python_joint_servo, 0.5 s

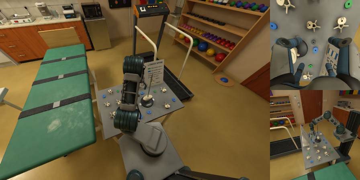R joints -41 72 40 91 0 49 9, 555 -119 159, -1 1 -100, 76 -65 -1, 116, tips 0 -66 158, 68 0 158, 0 69 158, -69 0 158. Torso joints 594. Base. Head -22 52. Camera 10 135 860, 58 -23 -78, -37 -93 0
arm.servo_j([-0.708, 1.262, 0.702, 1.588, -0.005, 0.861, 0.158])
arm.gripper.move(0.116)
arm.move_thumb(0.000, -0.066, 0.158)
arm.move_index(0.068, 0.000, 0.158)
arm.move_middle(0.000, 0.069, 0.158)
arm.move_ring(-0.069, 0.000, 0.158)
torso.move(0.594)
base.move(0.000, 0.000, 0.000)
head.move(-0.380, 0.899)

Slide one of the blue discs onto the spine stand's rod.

arm.servo_j([-0.580, 1.213, 0.901, 1.499, -0.002, 0.739, 0.090])
arm.gripper.move(0.074)
arm.move_thumb(0.000, -0.043, 0.158)
arm.move_index(0.047, 0.000, 0.158)
arm.move_middle(0.000, 0.047, 0.158)
arm.move_ring(-0.047, 0.000, 0.158)
base.move(0.000, 0.000, -0.001)
